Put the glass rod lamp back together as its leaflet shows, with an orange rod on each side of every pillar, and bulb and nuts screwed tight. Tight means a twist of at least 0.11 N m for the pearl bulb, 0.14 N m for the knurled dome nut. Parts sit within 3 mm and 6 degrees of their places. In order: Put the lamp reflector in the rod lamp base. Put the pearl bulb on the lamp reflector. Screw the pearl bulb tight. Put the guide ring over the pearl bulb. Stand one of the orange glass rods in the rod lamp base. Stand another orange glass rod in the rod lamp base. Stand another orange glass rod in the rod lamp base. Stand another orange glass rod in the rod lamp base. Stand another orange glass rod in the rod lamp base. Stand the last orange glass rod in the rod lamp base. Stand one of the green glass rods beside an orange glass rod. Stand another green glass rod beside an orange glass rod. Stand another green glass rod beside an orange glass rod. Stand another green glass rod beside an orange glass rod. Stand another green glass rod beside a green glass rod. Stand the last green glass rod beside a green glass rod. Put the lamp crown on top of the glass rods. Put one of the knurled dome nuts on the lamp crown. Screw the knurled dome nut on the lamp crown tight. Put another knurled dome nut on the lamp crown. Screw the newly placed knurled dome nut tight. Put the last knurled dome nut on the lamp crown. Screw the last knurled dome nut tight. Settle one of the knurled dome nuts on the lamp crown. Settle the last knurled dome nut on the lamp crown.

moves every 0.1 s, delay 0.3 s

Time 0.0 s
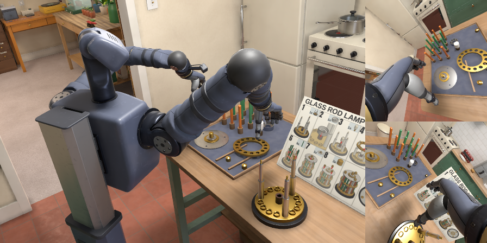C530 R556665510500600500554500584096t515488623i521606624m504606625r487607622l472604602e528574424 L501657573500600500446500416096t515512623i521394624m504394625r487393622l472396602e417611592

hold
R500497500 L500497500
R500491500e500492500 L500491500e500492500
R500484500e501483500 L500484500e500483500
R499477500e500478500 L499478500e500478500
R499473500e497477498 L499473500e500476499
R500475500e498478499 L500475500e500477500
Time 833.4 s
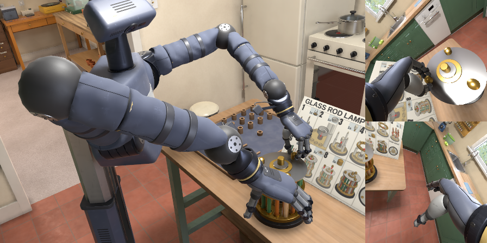C530 R534640384500600500600500496096t515488623i521606624m504606625r487607622l472604602e445549365 L574674480500600500442500581021t514474624i525438625m506437625r490457556l478458551e530595567

Ll501503504
Lr500500502l501502503
Lr500500502l501501503
Lr500500502
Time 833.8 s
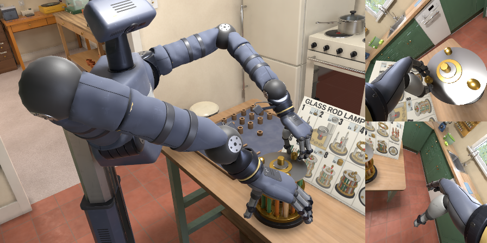C530 R534640384500600500600500496096t515488623i521606624m504606625r487607622l472604602e445549365 L574674479500600500442500581029t515475624i524431625m506431625r490459562l478460555e530595566

Lr500500502
Ll500500501
L500500500500498500500
L500499500500495500500
L500499500500491499500
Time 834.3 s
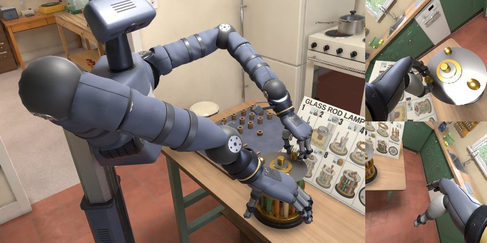C530 R534640384500600500600500496096t515488623i521606624m504606625r487607622l472604602e445549365 L574674479500600500442500581029t515475624i524431625m506431625r490459565l479461559e530595566

L499500500500488500500
L499500500500486500500
L500499500500483500500
L501499500500481500500
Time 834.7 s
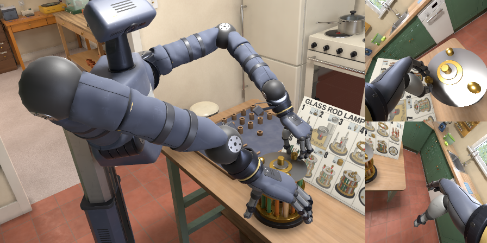C530 R534640384500600500600500496096t515488623i521606624m504606625r487607622l472604602e445549365 L574674479500600500434500575029t515475624i524431625m506431625r490459566l479462559e530594566

L500499500500481500500
L500500500500482500500
L500500500500481500500
L500500500501481500500e504499488
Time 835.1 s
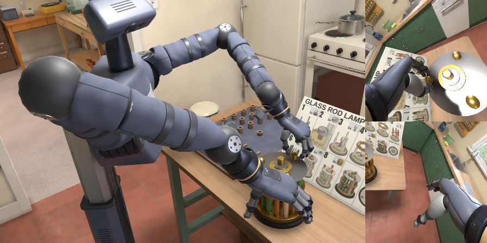C530 R534640384500600500600500496096t515488623i521606624m504606625r487607622l472604602e445549365 L574674479500600500419500559029t515475624i524431625m506431625r490459566l479462559e531594565

L500500501501481500500
L500500501500481500500
L500501500500481500500
L500500500500482500500
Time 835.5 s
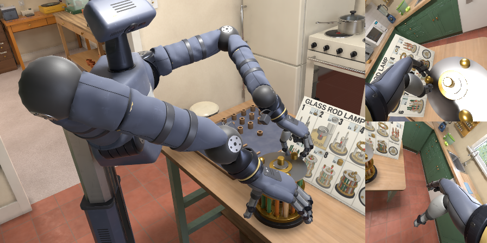C530 R534640384500600500600500496096t515488623i521606624m504606625r487607622l472604602e446548365 L575673479500600500405500530029t515475624i524431625m506431625r490459566l479462559e533595560

L500500499500482500500
L500500500501481500500
L499500500501481500500
L500500500500481500500
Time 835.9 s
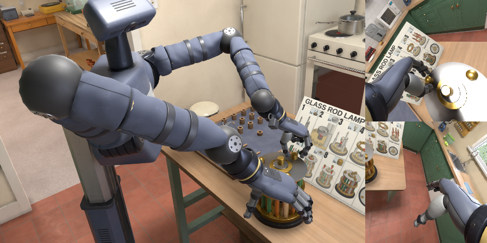C530 R534640384500600500600500496096t515488623i521606624m504606625r487607622l472604602e446548365 L575674480500600499400500506029t515475624i524431625m506431625r490459566l479462559e534596556

L500500500500481500500
L499500500500482500500
L499500500500482500500
L500500500500481500500
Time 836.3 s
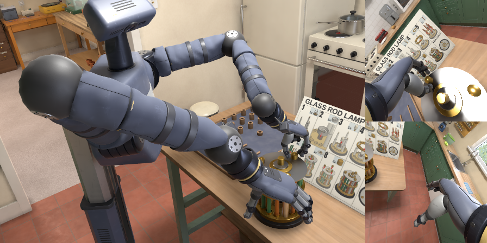C530 R534640384500600500600500496096t515488623i521606624m504606625r487607622l472604602e446548365 L575674480500600500404500473029t515475624i524431625m506431625r490459566l479462559e536598547

L500500500501481500500
L500500500501481500500
L500500500500481500500
L500500500500482500500
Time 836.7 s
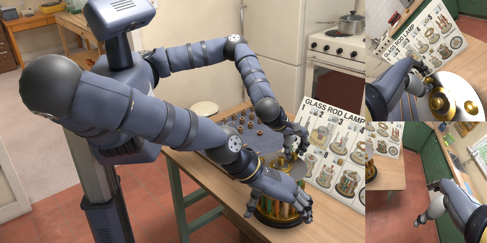C530 R534640384500600500600500496096t515488623i521606624m504606625r487607622l472604602e446548365 L574674480500600499415500447029t515475624i524431625m506431625r490459566l479462559e536600540

L500500500500482500500
L500500500500481500500
L500500500500481500500
L500500500500481500500
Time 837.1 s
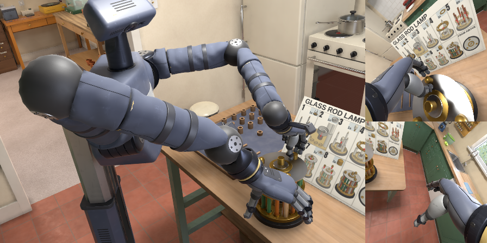C530 R534640384500600500600500496096t515488623i521606624m504606625r487607622l472604602e446548365 L574674479500600500433500426029t515475624i524431625m506431625r490459566l479462559e537602534

L499500500500481500500
L499500500500482500500
L499500500500482500500
L500500501500481500500e498514490
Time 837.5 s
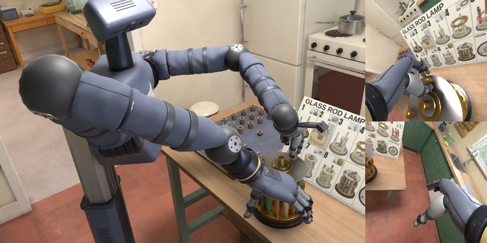C530 R534640384500600500600500496096t515488623i521606624m504606625r487607622l472604602e446548365 L574674479500600500454500411029t515475624i524431625m506431625r490459566l479462559e536604529

Re498502501 L500500500500481501500
L500501501500481500500
L500500500500482500500
L500499500500482500500
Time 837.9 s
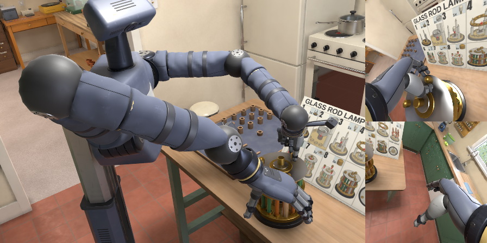C530 R534640384500600500600500496096t515488623i521606624m504606625r487607622l472604602e446548365 L574674479500600500481500402029t515475624i524431625m506431625r490459566l479462559e536608524

L500500500500481500500
L500501500500481500500e497498487
L500501500500481500500
L500499500500481500500e497496488
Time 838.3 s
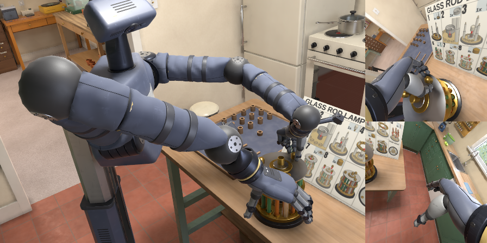C530 R534640384500600500600500496096t515488623i521606624m504606625r487607622l472604602e445549365 L574674479500600500510500400029t515475624i524431625m506431625r490459566l479462559e535612520

Re500500499 L500500501500482500500
L501499501500482500500e496497489
L500500500500483500500
L500500501500486500500e497500491
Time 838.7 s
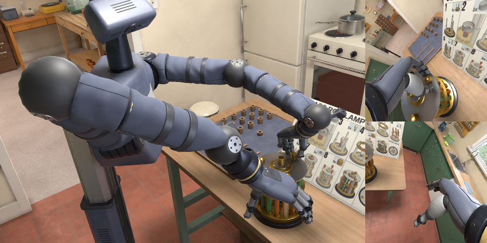C530 R534640384500600500600500496096t515488623i521606624m504606625r487607622l472604602e445549365 L574674479500600500538500407029t515475624i524431625m506431625r490459566l479462559e534612514

Re501499500 L500500501500488500500
L500500501500491500500e499499495
L499501500500494500500
hold
